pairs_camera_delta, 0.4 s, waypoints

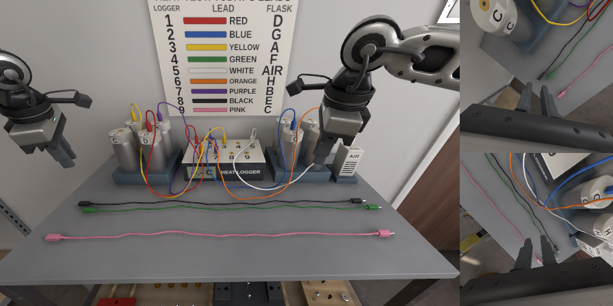R 196 4 380, 2 74 67, 33 -64 70, 18. L -390 14 420, -9 72 69, 42 66 -63, 18. Base. Head -3 31. Camera 1193, 0 -85 -52

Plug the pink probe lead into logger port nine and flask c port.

R: position x=+112 y=+76 z=-8 rotation rx=-8.9 ry=+2.2 rz=-21.0 | L: position x=-12 y=+82 z=-34 rotation rx=-11.6 ry=-1.2 rz=+22.2 | base forward=+0 left=+0 turn_left=+0.0 | head pan=+0.2 tilt=+0.1
